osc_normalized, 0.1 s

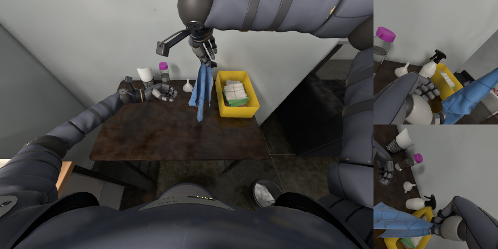R 548 -69 1044, 12 -49 -86, 95 31 -4, 0, tips 15 42 126, 22 51 126, 4 49 126, -13 47 121, -27 49 109. L 567 68 859, -30 -92 -25, -95 31 0, 34, tips 15 -23 124, 21 -71 125, 4 -71 125, -13 -72 121, -28 -73 109. Base. Head 0 57. Camera 120 0 1300, 54 0 -84, 0 -100 0

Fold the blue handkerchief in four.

[0.000, 0.000, 0.000, 0.000, 0.000, 0.000, 1.00, 0.000, 0.000, 0.000, 0.000, 0.000, 0.000, 0.000, 0.000, 0.000, 0.000, 0.000, 0.000, 0.000, 0.000, 0.000, 0.000, 0.000, 0.000, 0.000, 0.000, 0.000, 0.30, 0.000, 0.000, 0.000, 0.000, 0.000, 0.000, 0.000, 0.000, 0.000, 0.000, 0.000, 0.000, 0.000, 0.000, 0.000, 0.000, 0.000, 0.000, 0.000, 0.000]
